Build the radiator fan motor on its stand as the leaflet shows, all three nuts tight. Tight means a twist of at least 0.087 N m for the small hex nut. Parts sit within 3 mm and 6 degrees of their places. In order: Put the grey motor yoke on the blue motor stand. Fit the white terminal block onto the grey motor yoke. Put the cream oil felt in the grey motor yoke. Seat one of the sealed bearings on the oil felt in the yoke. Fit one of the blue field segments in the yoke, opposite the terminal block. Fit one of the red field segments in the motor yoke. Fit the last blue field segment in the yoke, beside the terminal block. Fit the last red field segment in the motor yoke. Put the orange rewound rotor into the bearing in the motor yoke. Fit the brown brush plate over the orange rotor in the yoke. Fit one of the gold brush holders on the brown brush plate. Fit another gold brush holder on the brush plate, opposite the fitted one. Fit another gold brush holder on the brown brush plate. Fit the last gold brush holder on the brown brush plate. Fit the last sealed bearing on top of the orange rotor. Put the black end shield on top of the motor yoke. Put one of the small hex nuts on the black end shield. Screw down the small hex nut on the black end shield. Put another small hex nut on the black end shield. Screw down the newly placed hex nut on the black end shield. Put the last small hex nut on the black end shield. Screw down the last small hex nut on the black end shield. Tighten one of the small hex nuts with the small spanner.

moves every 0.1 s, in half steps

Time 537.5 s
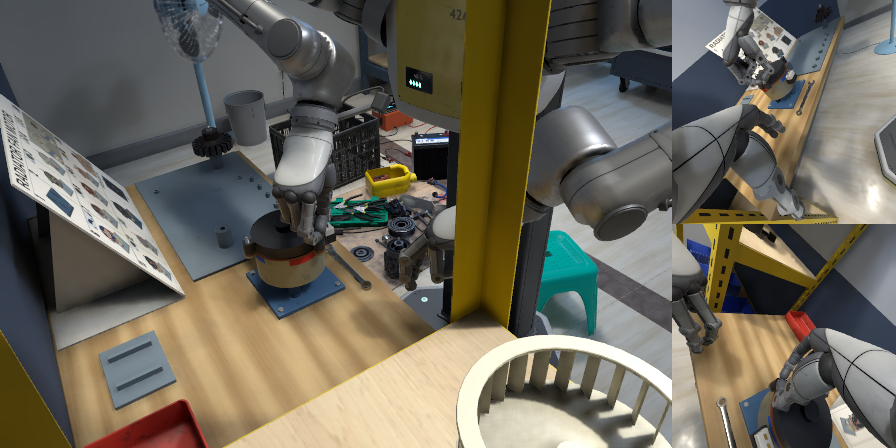C534 R488612408500600501458501409000t518541623i520561624m507549568r489546560e441522486 L535622391501600500598500478104t509510633i526388634m507388635r489457571e633531373

R501500504500534500500t500509496
R501502504500534500500t500509496
R501500504500534500500t500509496
R501500504500536502500t500509497
R501500504500536502500t500509496
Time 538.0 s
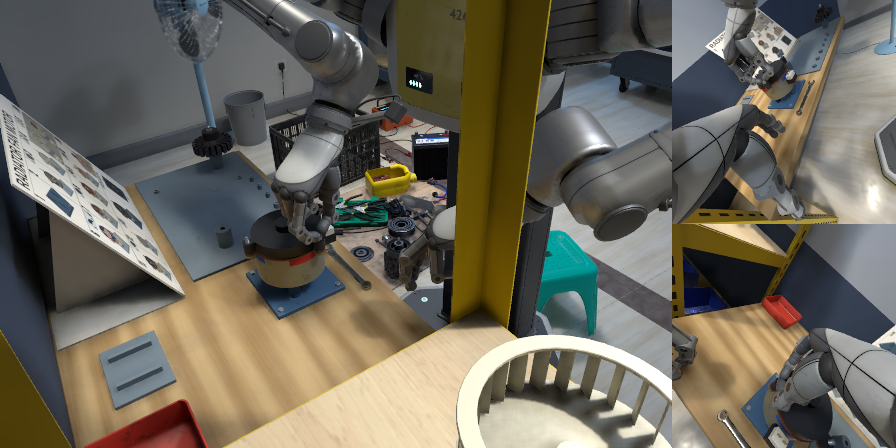C534 R488612408500600501431501427000t518541623i520560624m507549568r489546560e447521479 L535622391501600500598500478104t509510633i526388634m507388635r489457571e633531373

R501500504500536500500t501509496
R499502504500536500500t501509496
R499500504500534500500t501509496
R501500504502534500500t501509497
R501500504502536500500
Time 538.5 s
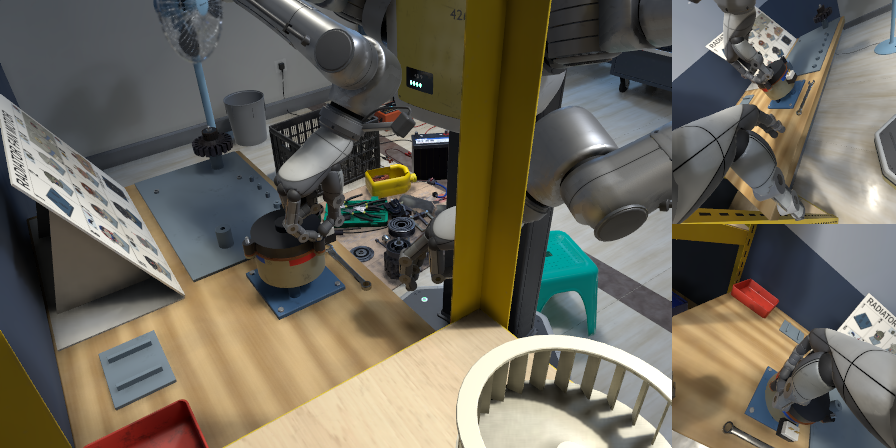C534 R488612409501600501411501454000t518541623i520560624m507549568r489546560e453522473 L536622391501600500598500478104t509510633i526388634m507388635r489457571e633531373

R501502504500536500500
R501502504500534502500
R501500504500534502500
R499500504500534500500
R499502504500534500500
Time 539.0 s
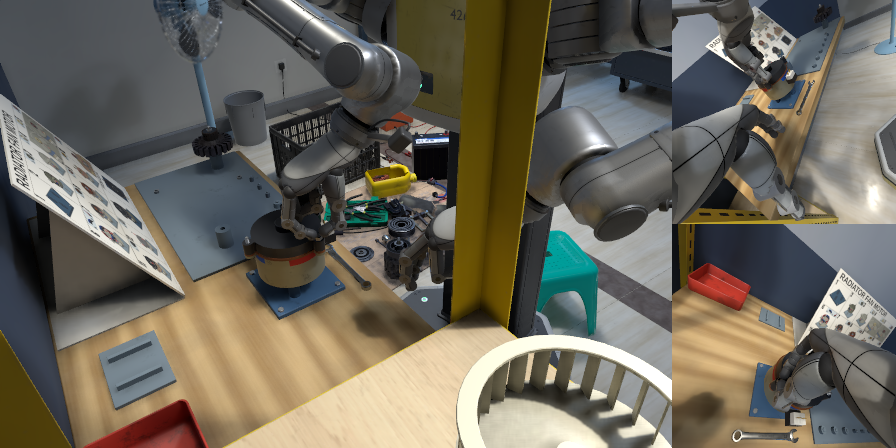C534 R488612409500600501401500486000t518541623i520560624m507549568r489546560e458524468 L536622391501600500598500478104t509510633i526388634m507388635r489457571e633531373

R499502504500532500500
R501500504500532500500
R501500504500532500500
R499500502500530500500
R500502502500530500500t501509496
